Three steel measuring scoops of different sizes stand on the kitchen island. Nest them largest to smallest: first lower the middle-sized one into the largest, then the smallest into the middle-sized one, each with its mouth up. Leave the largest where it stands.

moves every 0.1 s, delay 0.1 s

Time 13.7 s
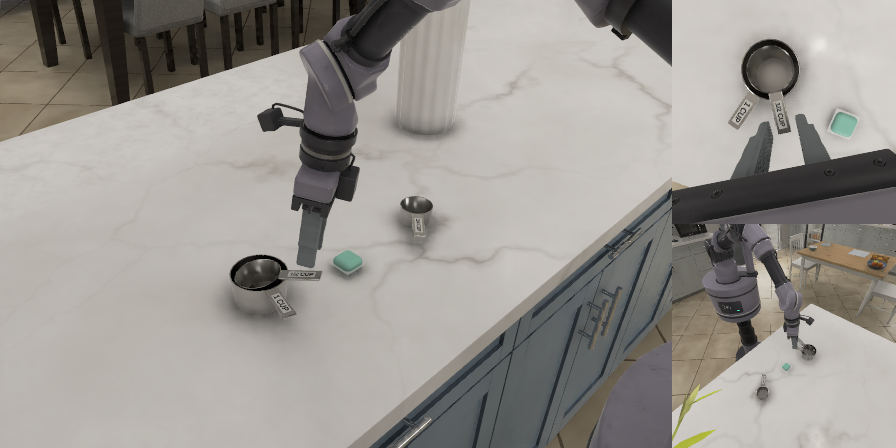C534 R492631434486599503521500598031e537511383

R505498504500505500500
R509496507501508501500
R513496509501511501500
R516496512502514501500
R518498514502516501500
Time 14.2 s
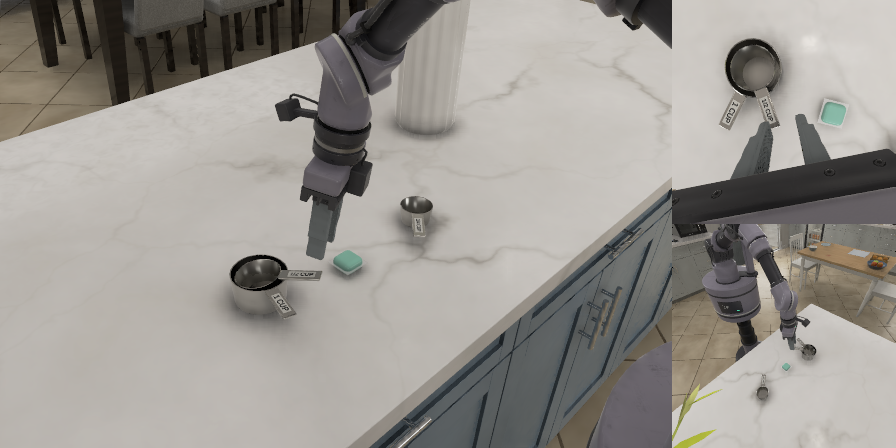C534 R496629436486599505532500595031e540509383

R519498514502517501500
R520497515502517501500
R520497515502516501500
R520498515502516501515
R519499515502517501500
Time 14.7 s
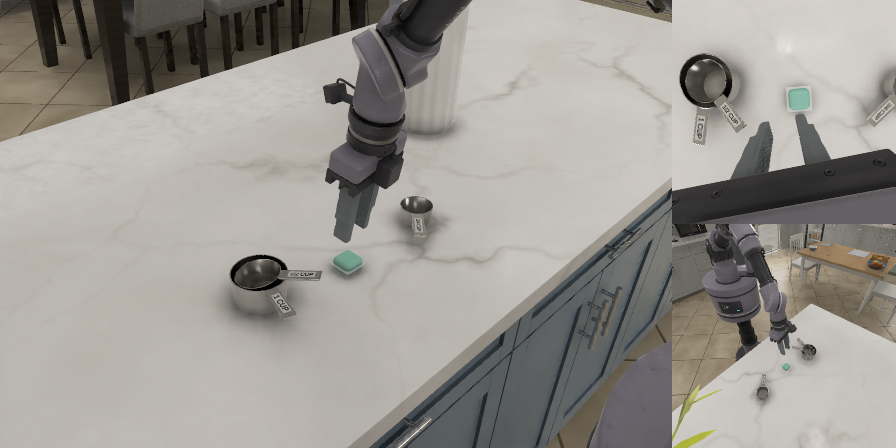C534 R508628445486598514563498578031e546506385

R519500515502517501500
R518502514502516501500
R519503515502516501500
R519504515502517501500
R519504515503517501500
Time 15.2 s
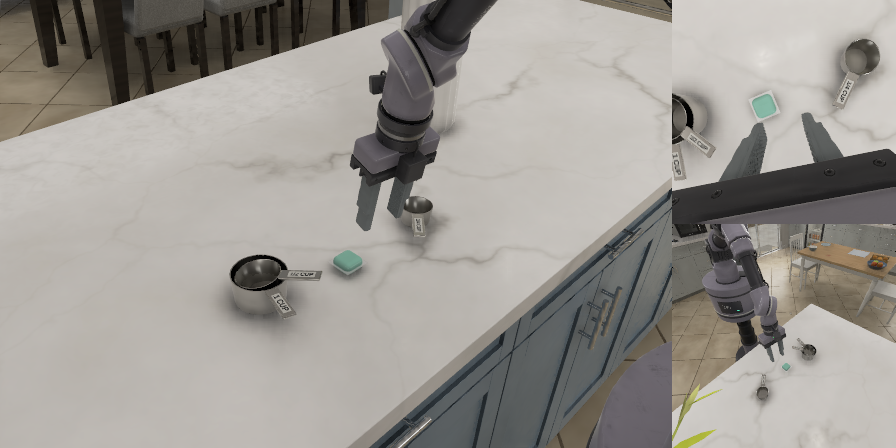C534 R518629452489597521584498554046e550506388

R519506515503516500500
R519507515502516500500
R518508515502517501500
R517509515502517501500
R515510515502516501500
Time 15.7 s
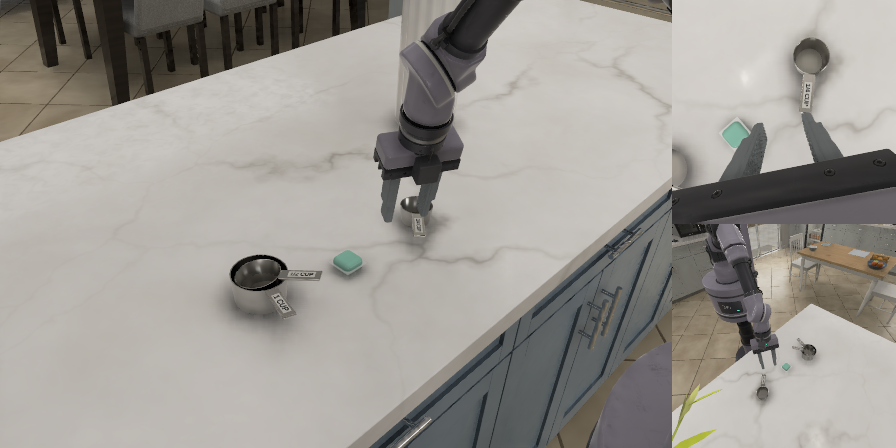C534 R528632460495596527597498524046e553509391

R513511515503516501500
R510512512502514501500
R507510509502511501500
R505508506502508500500
R504505505501505500500
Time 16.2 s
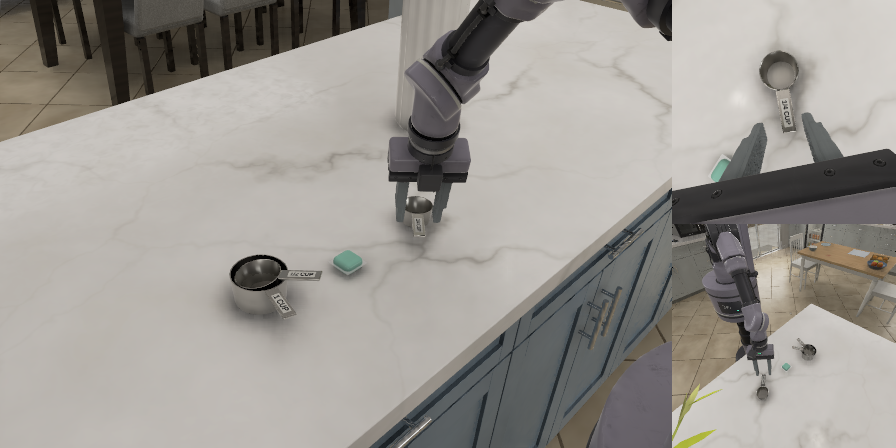C534 R534638466501595530600500498046e554515395

R502503502
hold
hold
hold
R500503501
R500505501
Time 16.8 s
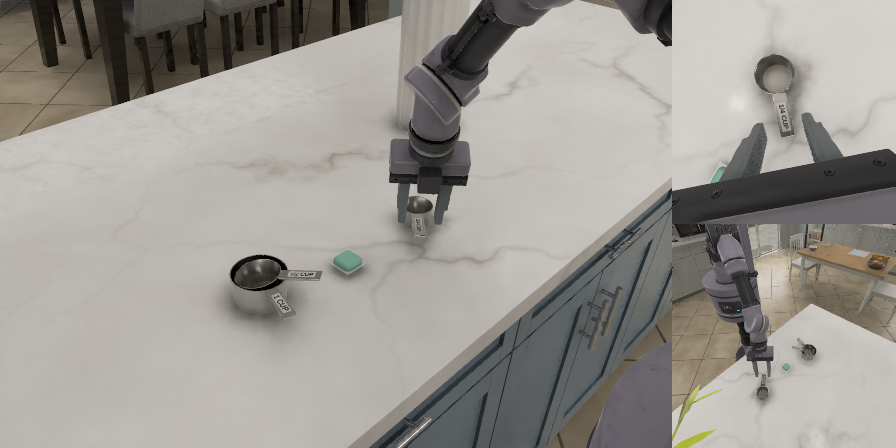C534 R534640467502595531600500495046e554517396

R500508502
R500510503501500500488
R501513504
R501513504
R501512504
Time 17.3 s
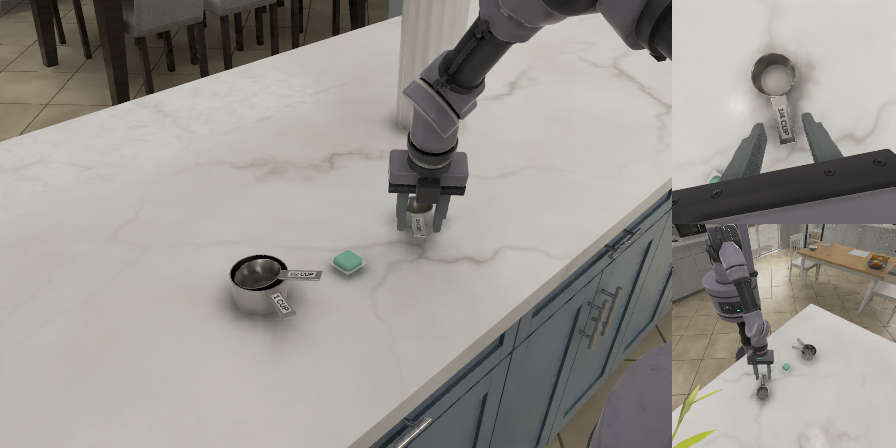C534 R535645469502595531600500495046e554521397

R501509503
R500506502
R500503501
R500501501
hold
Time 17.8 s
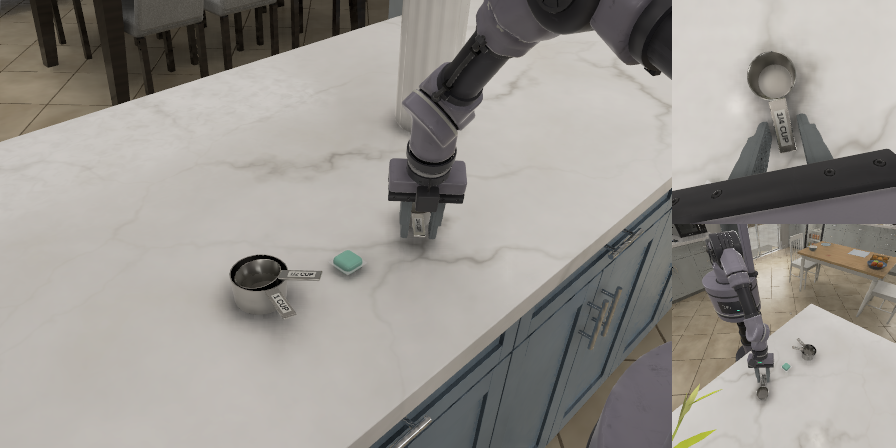C534 R535649470502595531600500495034e554526399

hold
R500500500500500500466
hold
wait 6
R500495500
R500490499
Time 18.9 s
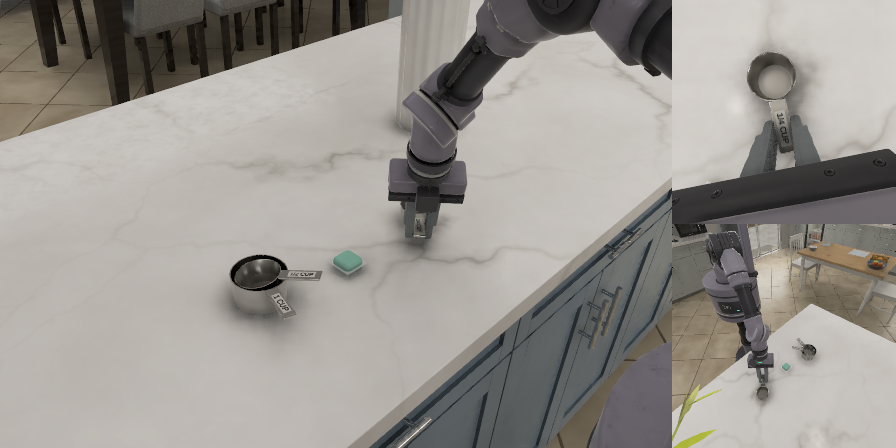C534 R535649470502595531600500495019e554526399

R498483497
R496477495
R491472493
R486471490500501499500
R481473486499502499500
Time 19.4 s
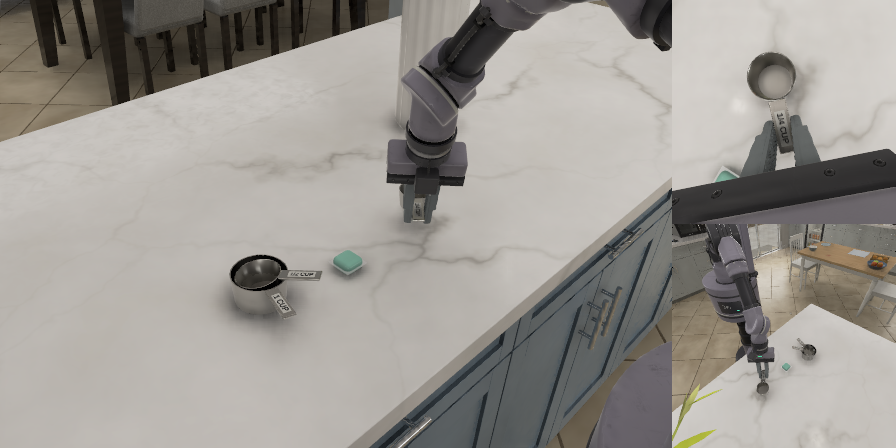C534 R533639468502595532600500495019e554517395

R477476484498503499500
R475480482498503499500
R474483481498503499500
R474485480497504499500
R473487480497504499500
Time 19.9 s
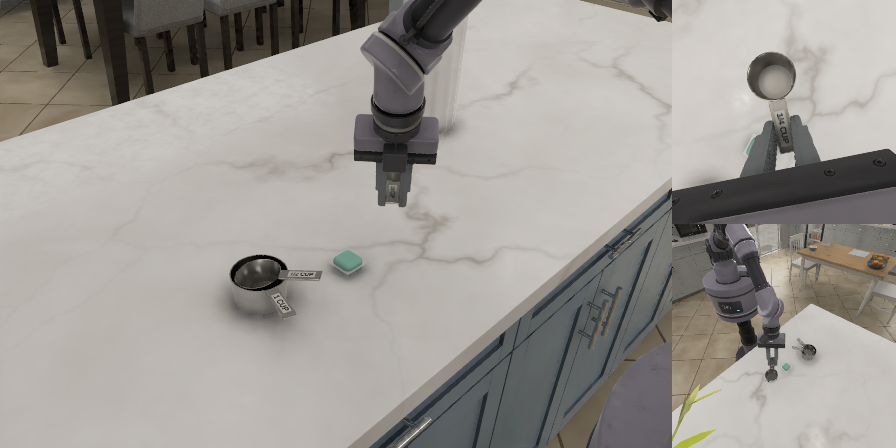C534 R521626459505595530599498490019e547508388

R471491480498503500500
R470494479498503500500
R470495479498504499500
R470495479498504499500
R469495479498503500500
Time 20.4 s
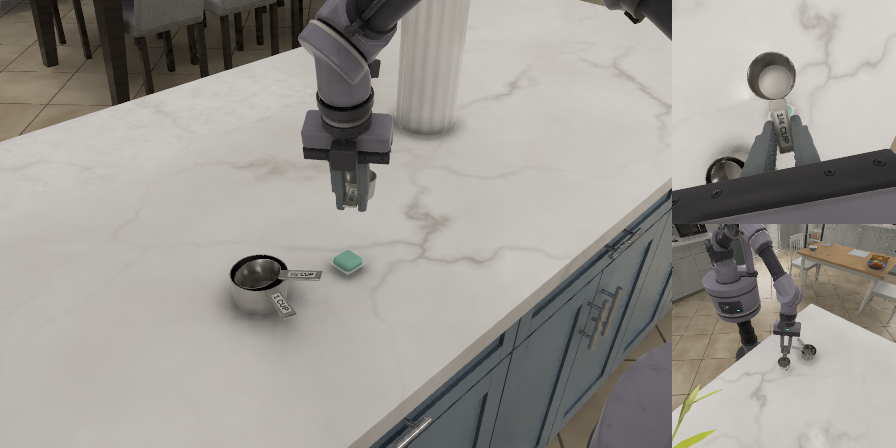C534 R506621448508596526599496483019e538508381

R469494478498503500500
R470496479498503500500
R470499481498503499500
R471502481498504499500
R472504480498504500500
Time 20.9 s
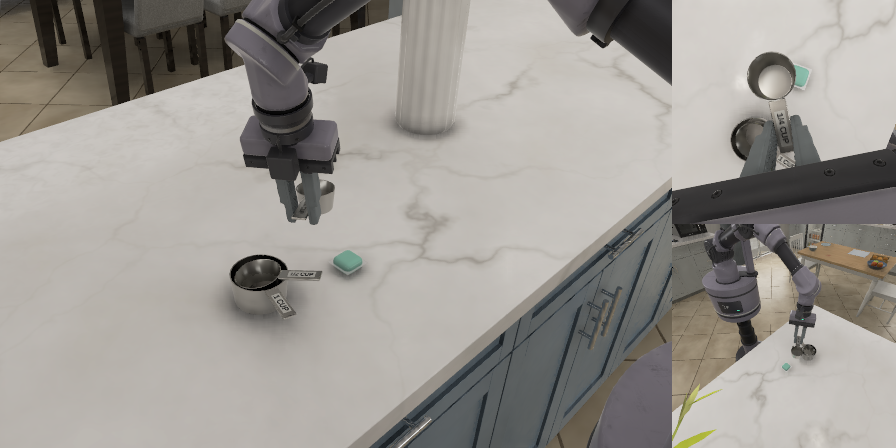C534 R488618436512597521597494476019e529512376

R472505479498503500500
R472508479498503500500
R472511480498503500500
R474514481498503500500
R481517486
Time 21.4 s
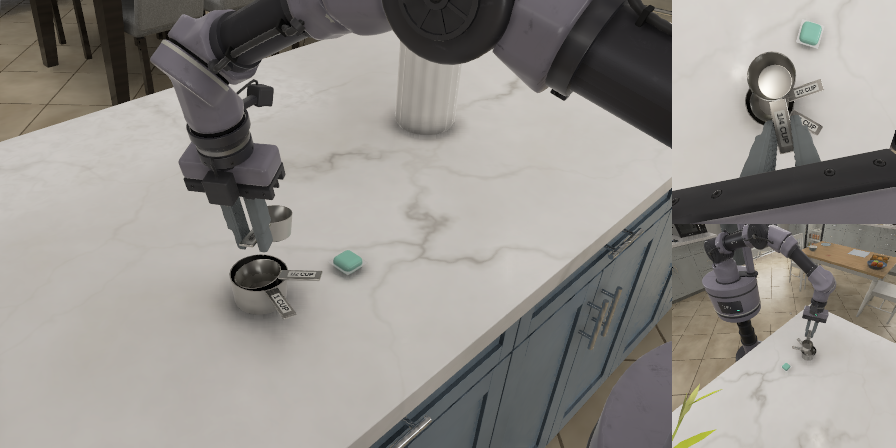C534 R472622424514598516595491470019e520522371

R488519492
R495516497
R498511499
R499505500
R500502500
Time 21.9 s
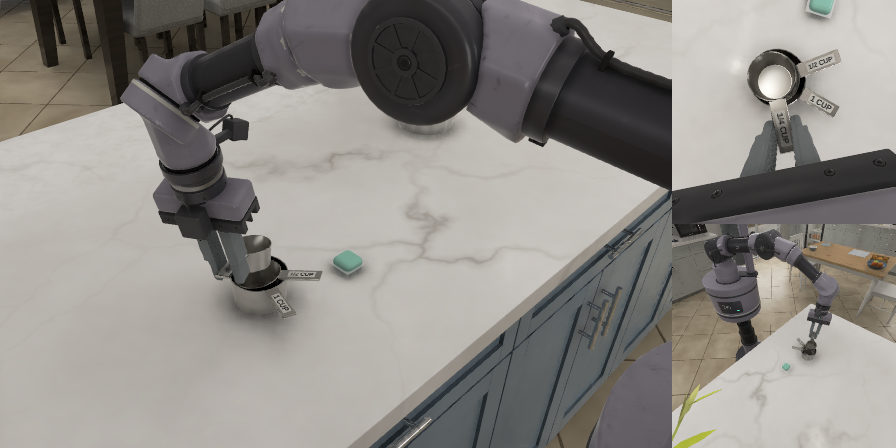C534 R466631419514598515594491468019e516532370

hold
hold
R501502501
R502505501
R503508500
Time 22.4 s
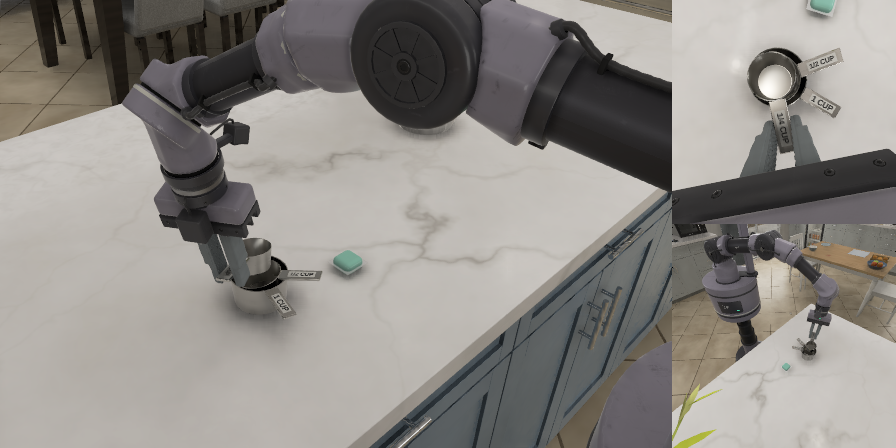C534 R466632420514598515595491469019e516532370

R503509500
R502510501
R502511501
R502511500
R501511500
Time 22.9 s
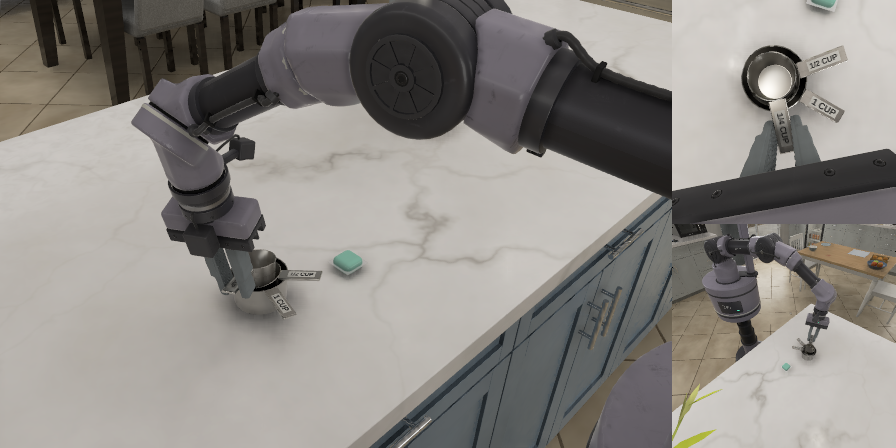C534 R468638420514598515594491469019e516535371

R500510500
R500508501
R501506501
R501504501
R500502500
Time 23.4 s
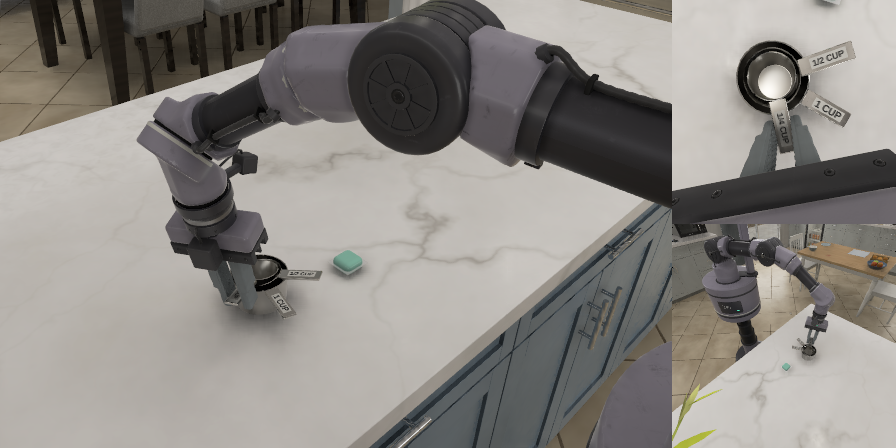C534 R468642420514598515595491469019e516538371

R500501500
hold
hold
R500501500500500500515
R500501500500500500512
hold
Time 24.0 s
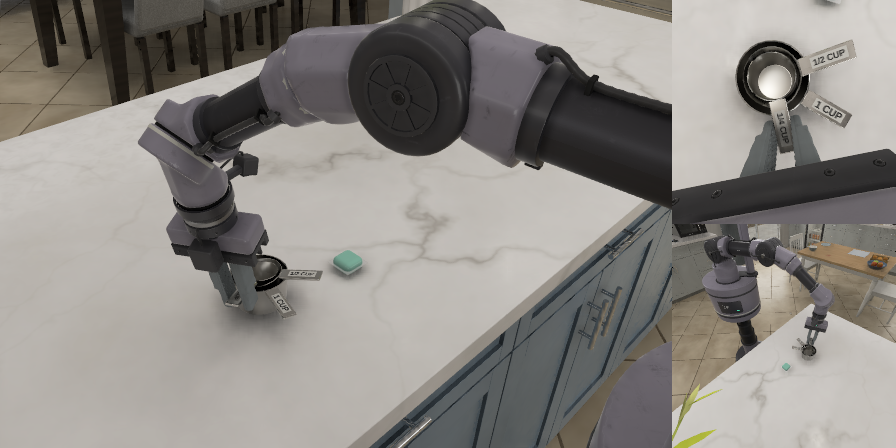C534 R468643420514598516595491469020e516538371

R500500500
hold
hold
R500498500
R499493499
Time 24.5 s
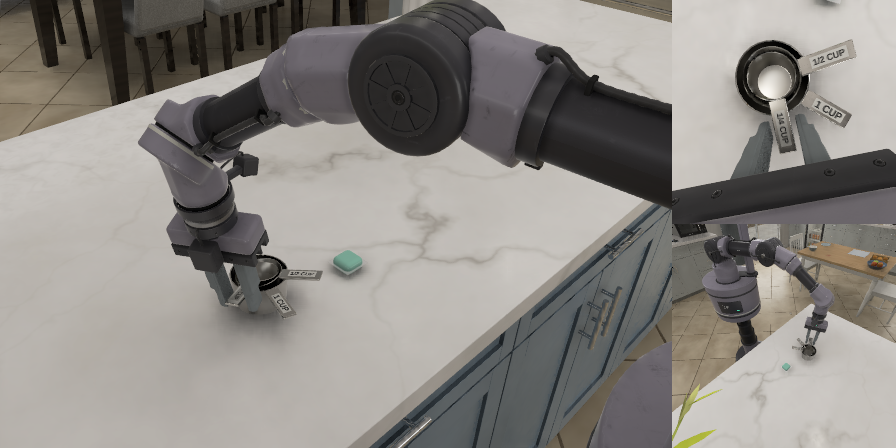C534 R468643420514598515595491469031e516538371

R499487496
R499481494
R498474493
R498468491
R500466488500500499540
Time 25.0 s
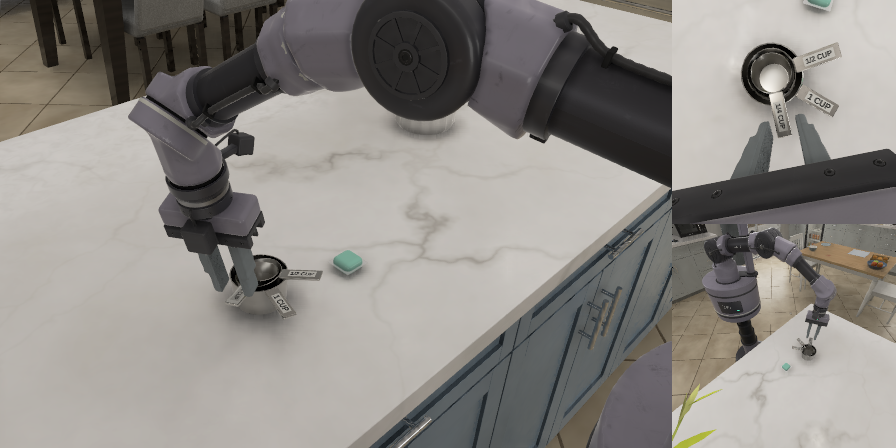C534 R467632417514598516595492469031e516530369

R501467487500500499540
R501468486499500499540
R502469485499500499540
R503470484500501499540
R504470483500501499540
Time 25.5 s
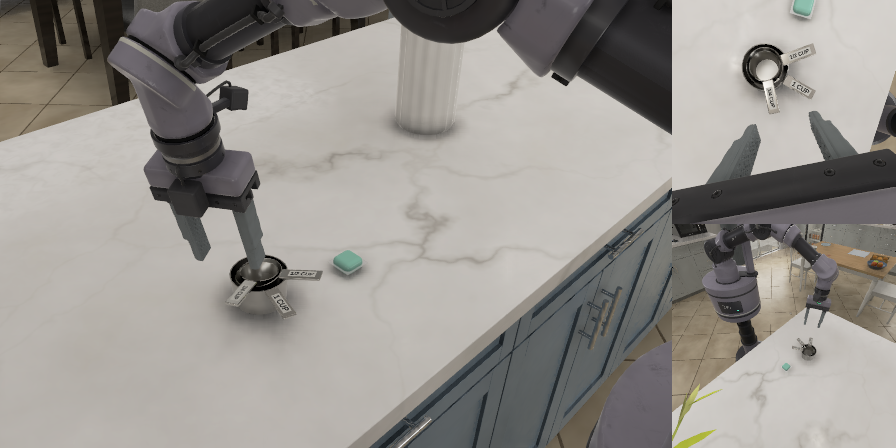C534 R468614410514598516595492469071e519514364

R505472484499500500539
R505477487
R504483490
R502489493
R501494496
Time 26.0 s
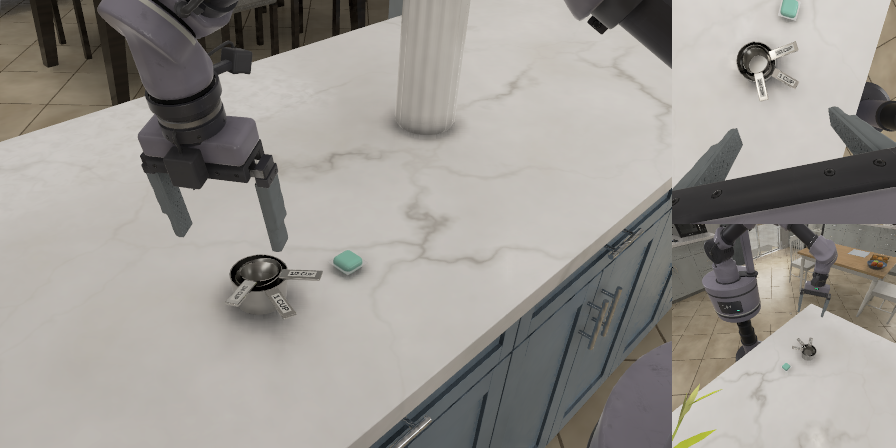C534 R470602403513598516595492469110e523502358

hold
R500500500500500499500
hold
hold
hold
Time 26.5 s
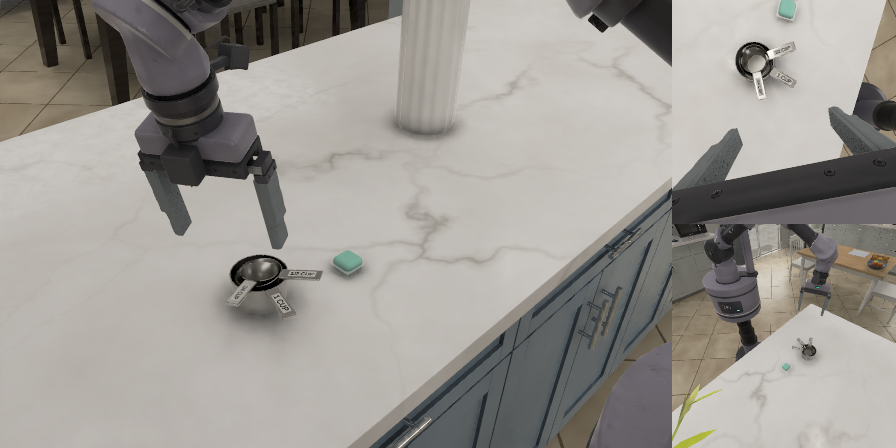C534 R470601402514598516595491469110e523501358

hold
hold
hold
hold
hold
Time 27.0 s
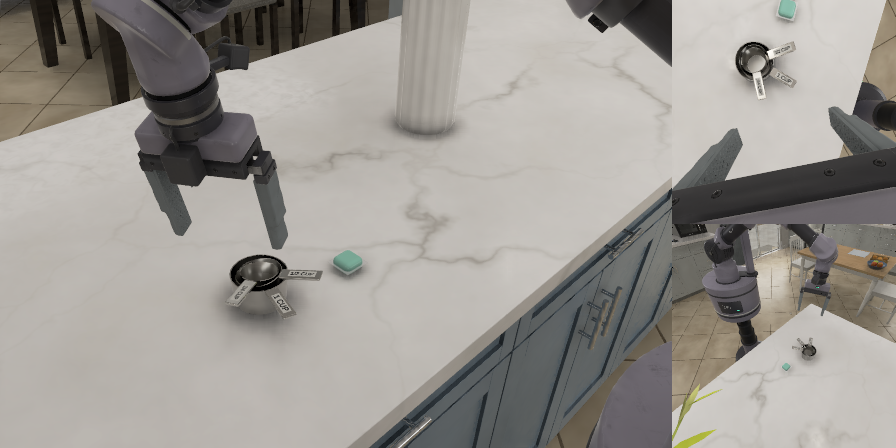C534 R470601402515598516595491469110e523501358

hold
hold
hold
hold
hold
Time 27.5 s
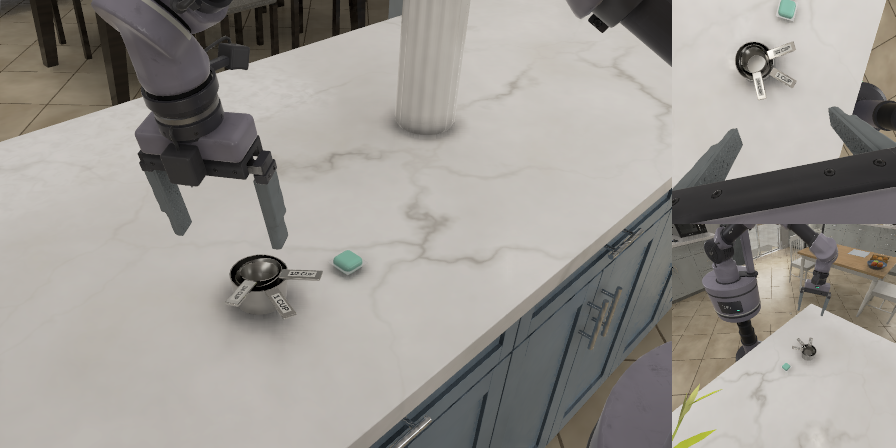C534 R470601402514598516595491469110e523501358

done
